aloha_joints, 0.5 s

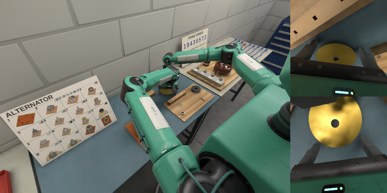R joints 91 34 -108 72 -75 76 70, 687 -245 11, -13 9 -99, 58 81 0, 106. L joints 90 -8 -108 68 -89 66 -138, 604 -186 11, 13 -9 -99, 59 81 1, 106. Torso joints 636. Base. Camera 112 369 700, 57 -41 -71, -58 -82 1
[1.577, -0.147, -1.889, 1.189, -1.562, 1.159, -2.411, 0.97, 1.582, 0.594, -1.892, 1.248, -1.302, 1.328, 1.214, 0.96, 0.636, 0.000, 0.000, 0.000]

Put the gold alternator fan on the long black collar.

[1.572, -0.149, -1.891, 1.185, -1.564, 1.157, -2.412, 0.97, 1.577, 0.591, -1.892, 1.244, -1.303, 1.324, 1.213, 0.96, 0.636, 0.000, 0.000, 0.000]
